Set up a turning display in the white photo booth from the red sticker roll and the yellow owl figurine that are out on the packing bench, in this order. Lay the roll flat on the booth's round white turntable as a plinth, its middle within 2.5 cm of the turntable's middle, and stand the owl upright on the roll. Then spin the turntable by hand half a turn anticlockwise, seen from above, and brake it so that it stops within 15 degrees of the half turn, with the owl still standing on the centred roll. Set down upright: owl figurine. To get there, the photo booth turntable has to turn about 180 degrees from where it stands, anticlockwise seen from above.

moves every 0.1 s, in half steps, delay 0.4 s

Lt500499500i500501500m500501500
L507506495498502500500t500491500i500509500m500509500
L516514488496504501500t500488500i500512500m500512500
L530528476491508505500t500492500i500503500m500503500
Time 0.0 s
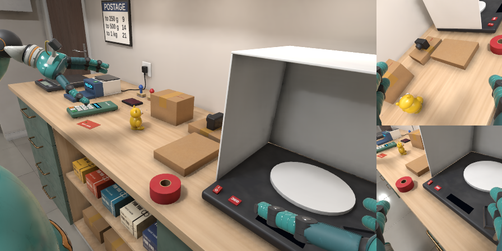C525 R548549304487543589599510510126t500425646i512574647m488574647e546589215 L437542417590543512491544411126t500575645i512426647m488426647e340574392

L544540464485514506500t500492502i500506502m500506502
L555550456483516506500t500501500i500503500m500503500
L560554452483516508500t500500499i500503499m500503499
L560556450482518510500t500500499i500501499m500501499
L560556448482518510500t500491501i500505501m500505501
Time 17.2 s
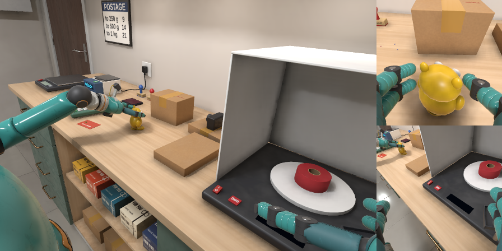C525 R548549304487543589599510510126t500425646i512574647m488574647e546589215 L455583465558546567575501434056t500537646i512464647m488464647e358588400

Lt500499500i500501500m500505500
Lt500499500i500501500m500501500
Lt500495499i500504499m500503499
Lt500491498i500506499m500505499
Lt500489497i500507498m500506498
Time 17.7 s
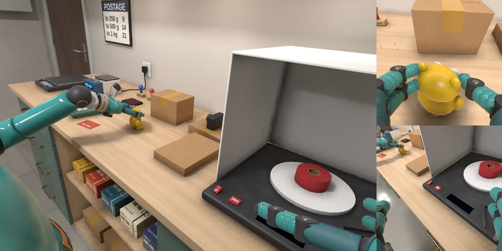C525 R548549304487543589599510510126t500425646i512574647m488574647e546589215 L455583465558546567575501434046t500533646i512469647m488470647e358588400

Lt500490498
L500498500i500508499m500507499
L500486500i500508499m500507499
L500472500
L500458500
L500450500e501466518
L500454500
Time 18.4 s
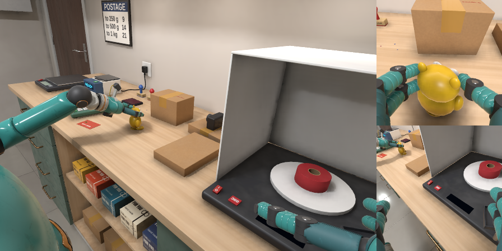C525 R548549304487543589599510510126t500425646i512574647m488574647e546589215 L455581465558545567575500434044t500531645i512469647m488470647e358588400

L500470500
L500484500
L500496500
hold
hold
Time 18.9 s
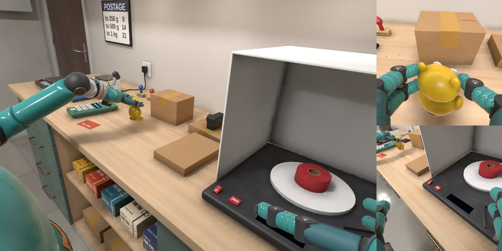C525 R548549303487543589599510510126t500425646i512574647m488574647e546589215 L455570465558545567575500434044t500531645i512469647m488470647e359581404

L510494485500502500500
L521490469500504500500
L536484449500508500500
L549480430500510500500
L554476419500512500500
L557474415498512500500e541482524
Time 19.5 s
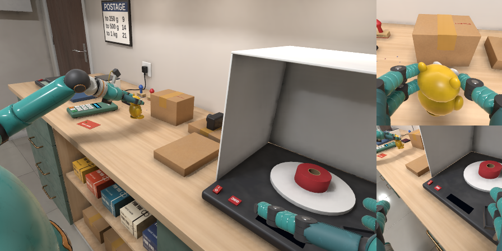C525 R548549304487543589599510510126t500425646i512574647m488574647e546589215 L458569460560545566574500433044t500531645i512469647m488470647e360580405

L557474415498512500500e551480526
L557474415500512500500e561482525
L557476415500512500500e569486524
L559474416500512500500e579484524
L559474416500512500500
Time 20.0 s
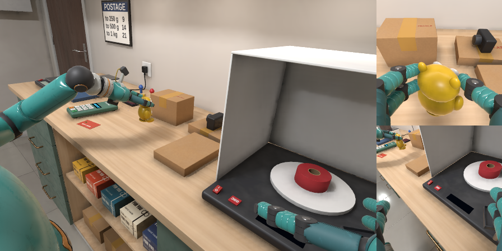C525 R548549304487543589599510510126t500425646i512574647m488574647e546589215 L472563440566545560567500426044t500531645i512469647m488470647e371577411

L559472416500514500500
L557474415498512500500
L555476413498512500500
L552480411500510502500e601474499
L548482406500508500500e604470491
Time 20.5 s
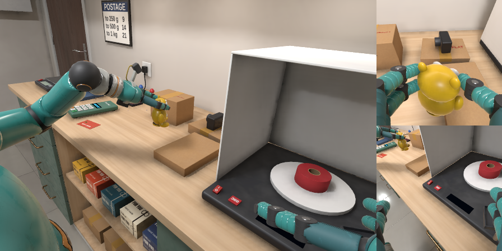C525 R548549304487543589599510510126t500425646i512574647m488574647e546589215 L488555416572545553559500419044t500531645i512469647m488470647e393573416

L544484405500508500500
L541486403
L537490402500504500500
L533494398e595452461
L531496397498502500500e576416465
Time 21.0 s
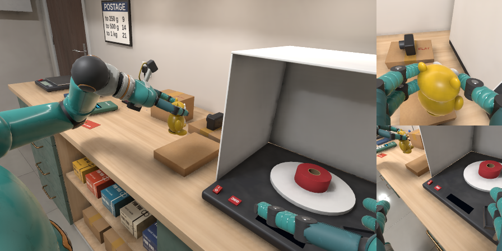C525 R548549304487543589599510510126t500425646i512574647m488574647e546589215 L503550388576545546551500414044t500531645i512469647m488470647e422566415

L533498402e564402465
L545502414498502502500e568436451
L561504428500504502500
L574506448500506500500
L583508474498506500500
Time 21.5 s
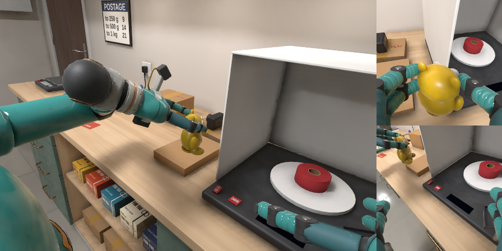C525 R548549304487543589599510510126t500425646i512574647m488574647e546589215 L511548363577545545550500413044t500531645i512469647m488470647e446549404

L585512498498506500500
L585514515500506500500e505510497
L585512525500508498500e500506500
L583510528500508498500e505524495
L582512530500506498500e512542486
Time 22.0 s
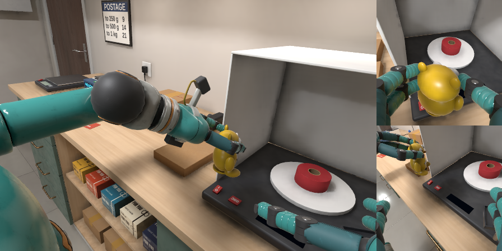C525 R548549303487543589599510510126t500425646i512574647m488574647e546589215 L534551352579546541546500411044t500531645i512469647m488470647e458548393

L582512530498506498500e515548480
L582514532498508498500e518536476
L582514532e515516480
L582512532500506498500e517500478
L580512532500508498500e517494478
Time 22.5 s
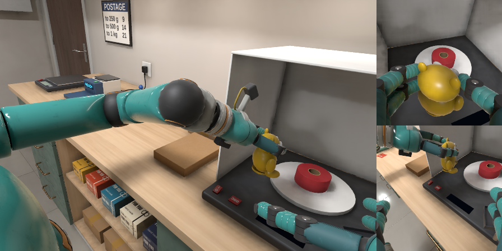C525 R548549304487543589599510510126t500425646i512574647m488574647e546589215 L557554359581546537541500409044t500531645i512469647m488470647e462554390

L577512530
L573512529500504498500
L559512525500504498500
L545514521
L536514517
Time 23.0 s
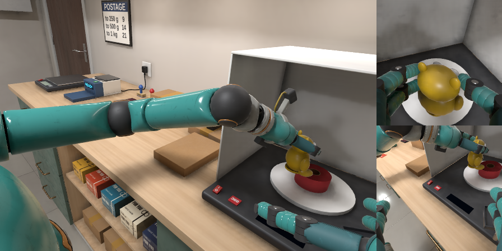C525 R548549304487543589599510510126t500425646i512574647m488574647e546589215 L577558366582546533537500407044t500531645i512469647m488470647e467555383

L527512512
L515506506
hold
hold
hold
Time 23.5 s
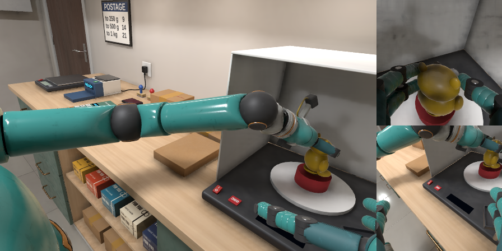C525 R548549304487543589599510510126t500425646i512574647m488574647e546589215 L589561371583546532536500407044t500531645i512469647m488470647e471554375

L501504504
L503508507
L501510504
L500508500t500493499i500506499m500505499
L500504500t500498500i500502500m500502500
Lt500501500i500499500m500499500
